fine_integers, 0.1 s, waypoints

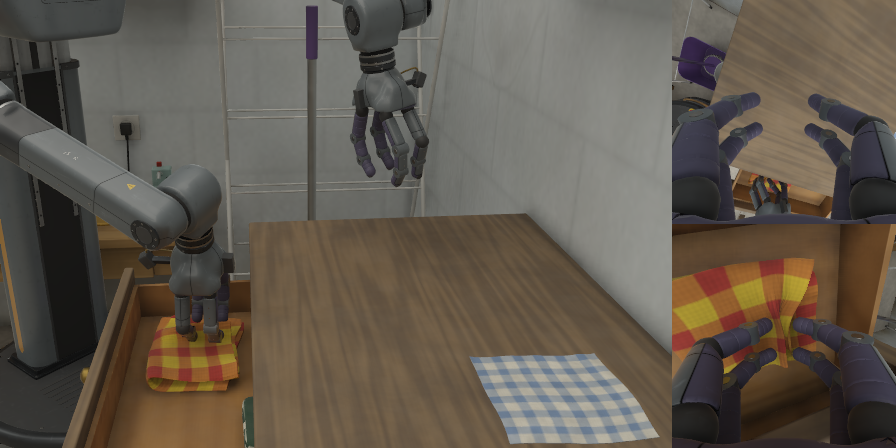R 652 -165 698, -15 21 -97, -56 78 26, 24, tips 22 -23 174, 22 21 173, -22 21 173, -22 -20 173. L 812 144 934, 13 13 -98, 93 -35 7, 59, tips 22 39 176, 22 -39 176, -22 -39 176, -22 39 176. Camera 1467 -866 1314, -57 73 -38, 79 62 1
65249,-16461,69842,9280,-28900,-3839,2425,2222,-2292,17398,2211,2053,17325,-2211,2088,17318,-2211,-1968,17325,81245,14404,93381,-25375,-17758,-2743,5940,2195,3923,17601,2211,-3937,17555,-2211,-3913,17564,-2211,3929,17570

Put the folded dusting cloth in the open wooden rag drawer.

64889,-16050,69944,9270,-28902,-3815,2684,2221,-2239,17505,2211,2243,17520,-2211,2276,17514,-2211,-2217,17505,81266,14400,93357,-25349,-17832,-2704,5995,2195,3981,17605,2211,-3959,17559,-2211,-3858,17541,-2211,3895,17565
